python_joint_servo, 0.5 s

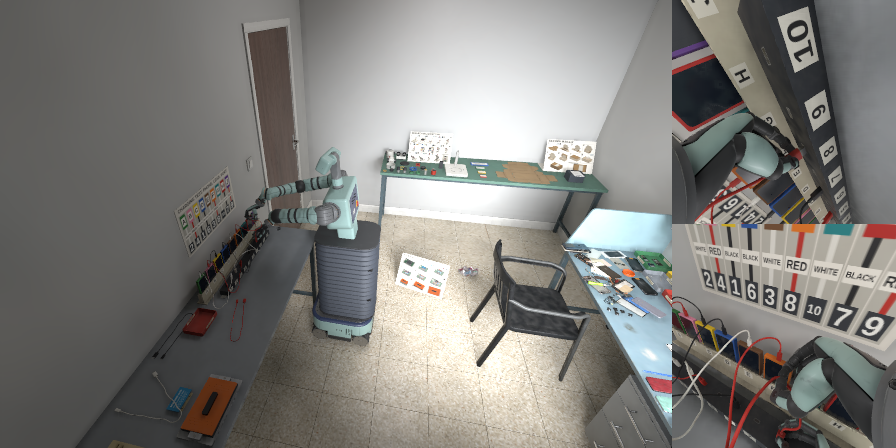R joints 81 17 -52 75 68 -69 95, 583 151 1004, -9 58 -81, 99 11 -3, 0, tips 14 32 90, 16 43 91, 5 38 54. L joints 88 14 -104 64 79 -117 87, 580 121 841, 3 90 -43, -98 11 17, 1, tips 13 -31 104, 18 -46 105, 1 -44 105. Torso joints 236. Base. Camera -341 1748 2147, 19 -81 -55, -98 -22 -1
right.servo_j([1.410, 0.290, -0.913, 1.302, 1.192, -1.202, 1.658])
right.gripper.move(0.000)
right.move_thumb(0.014, 0.032, 0.090)
right.move_index(0.016, 0.043, 0.091)
right.move_middle(0.005, 0.038, 0.054)
left.servo_j([1.544, 0.240, -1.819, 1.123, 1.382, -2.040, 1.519])
left.gripper.move(0.001)
left.move_thumb(0.013, -0.031, 0.104)
left.move_index(0.018, -0.046, 0.105)
left.move_middle(0.001, -0.044, 0.105)
torso.move(0.236)
base.move(0.000, 0.000, 0.000)

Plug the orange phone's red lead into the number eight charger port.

right.servo_j([1.411, 0.287, -0.913, 1.295, 1.193, -1.199, 1.653])
right.move_thumb(0.015, 0.036, 0.088)
right.move_index(0.017, 0.040, 0.089)
left.servo_j([1.530, 0.230, -1.831, 1.112, 1.353, -2.034, 1.549])
left.gripper.move(0.000)
left.move_thumb(0.016, -0.061, 0.088)
left.move_index(0.016, -0.027, 0.095)
left.move_middle(0.005, -0.032, 0.098)
